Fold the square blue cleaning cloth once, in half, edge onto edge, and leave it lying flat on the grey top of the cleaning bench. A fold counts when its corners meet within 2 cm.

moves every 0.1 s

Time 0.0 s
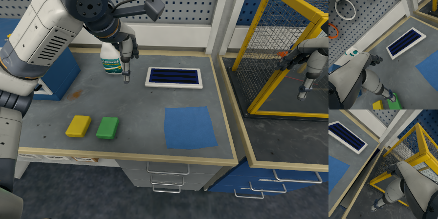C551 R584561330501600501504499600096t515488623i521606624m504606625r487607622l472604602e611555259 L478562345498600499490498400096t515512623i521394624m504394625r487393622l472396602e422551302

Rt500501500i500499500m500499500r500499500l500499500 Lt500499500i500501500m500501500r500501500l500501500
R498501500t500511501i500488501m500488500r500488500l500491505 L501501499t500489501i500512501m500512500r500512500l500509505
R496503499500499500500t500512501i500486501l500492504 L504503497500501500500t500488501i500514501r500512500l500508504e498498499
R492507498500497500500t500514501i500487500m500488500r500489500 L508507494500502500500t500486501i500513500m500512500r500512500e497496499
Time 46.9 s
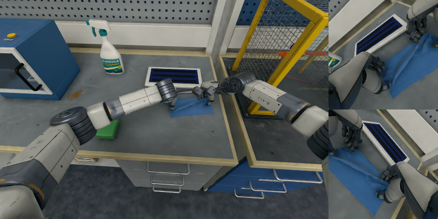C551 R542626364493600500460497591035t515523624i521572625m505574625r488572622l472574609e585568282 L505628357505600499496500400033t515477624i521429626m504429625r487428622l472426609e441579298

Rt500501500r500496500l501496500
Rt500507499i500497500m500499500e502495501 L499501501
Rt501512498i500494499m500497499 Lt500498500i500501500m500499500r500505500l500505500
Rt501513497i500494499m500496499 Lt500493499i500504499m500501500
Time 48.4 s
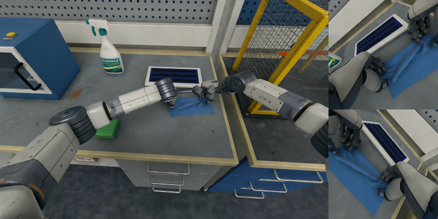C551 R547623369493600501460497592023t516530624i521567625m504570625r488563622l473565609e591564287 L510625362505600499496500400024t516471624i521434625m504431625r488438622l473435609e445576303

Rr500499500l500499500 Ll500501500
R500501499501500500500t500498500i500501500m500499500r500501500l500501500 L500501499501500500500t499503500i500499500m500500501r500498500l500499500
R500501499503500501500t499494500i500504500m500502500r500506500l500506500 L500501499503500500500t499505500i500496500m500497500r500493500l500494500
R501501499505500502500t499490500i500506500m500504500r500510500l500510500 L500501498505501500500t500507500i500493500m500495500r500489500l500490500
R501500499507500503500t500489501i500506500m500505500r500510500l500510500 L500500498508501499500t500507500i500494500m500495500r500490500l500490500
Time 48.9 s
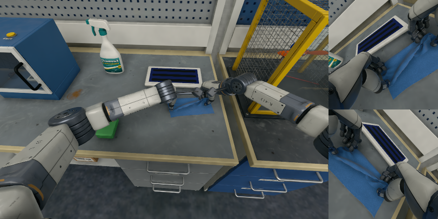C551 R547623369492600505460492591028t515528624i521570625m504571625r488569622l472571609e592564285 L510625362505600504495504400030t515474624i521430625m504429625r488432622l472430610e444577302

R501500498508500503500t500489501m500503500l500506500 L501500498509501499500t500508501i500496500
R501501497508500503500t500490501 L501500498509501500500t499507501
R501501497507500503500t499490501 L501500498508501500500t499507501
R501502498505500502500t499490501 L501501498506501500500t499507501l500499500
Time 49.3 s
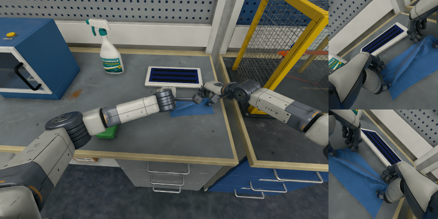C551 R547622368487598517461480590036t515524624i521574625m504574625r488575622l472577609e596566281 L510624362506598517494517402037t515478624i521426625m504426625r488426622l472424609e442579301

Rt499489501
L500502499501500500500t500507501
R500503499500500500500t499489500
Rt499488500 L500503499t500507500
